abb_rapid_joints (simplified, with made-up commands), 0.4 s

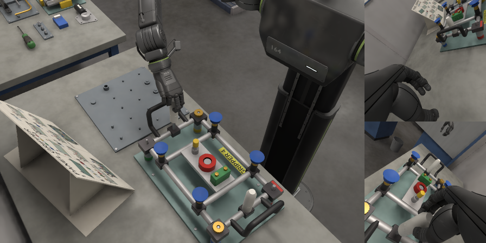R joints 87 74 -98 123 104 -49 -35, 403 -199 198, 0 0 -100, 24 97 0, 19, tips 13 22 104, 20 54 105, 5 54 105, -8 35 47, -18 35 43. L joints 118 91 -122 82 124 -69 -66, 435 507 235, 0 0 -100, -64 77 0, 32, tips 12 -17 104, 20 -61 106, 5 -62 105, -8 -34 55, -18 -33 50. Torso joints 831. Base. Camera 891 315 943, -47 -46 -76, -71 70 1
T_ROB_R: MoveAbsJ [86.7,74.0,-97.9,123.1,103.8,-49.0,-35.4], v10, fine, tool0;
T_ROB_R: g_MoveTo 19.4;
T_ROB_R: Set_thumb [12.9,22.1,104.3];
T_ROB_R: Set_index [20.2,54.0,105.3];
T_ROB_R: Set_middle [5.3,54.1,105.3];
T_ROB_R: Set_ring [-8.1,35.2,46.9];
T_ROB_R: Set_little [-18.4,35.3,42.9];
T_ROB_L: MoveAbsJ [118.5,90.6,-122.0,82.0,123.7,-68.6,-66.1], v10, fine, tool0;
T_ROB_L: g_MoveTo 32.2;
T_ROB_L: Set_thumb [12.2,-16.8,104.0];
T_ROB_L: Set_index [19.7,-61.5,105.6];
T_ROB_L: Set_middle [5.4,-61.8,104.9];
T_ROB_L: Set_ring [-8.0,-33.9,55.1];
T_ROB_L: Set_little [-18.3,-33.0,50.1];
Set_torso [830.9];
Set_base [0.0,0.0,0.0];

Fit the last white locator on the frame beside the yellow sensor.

T_ROB_R: MoveAbsJ [86.0,73.5,-98.4,123.1,102.3,-48.0,-35.0], v10, fine, tool0;
T_ROB_R: g_MoveTo 4.5;
T_ROB_R: Set_thumb [13.8,34.6,100.7];
T_ROB_R: Set_index [19.1,48.5,103.4];
T_ROB_R: Set_middle [5.1,47.6,102.9];
T_ROB_R: Set_ring [-8.1,35.3,46.6];
T_ROB_R: Set_little [-18.1,35.4,43.0];
Set_base [0.0,-0.1,0.0];
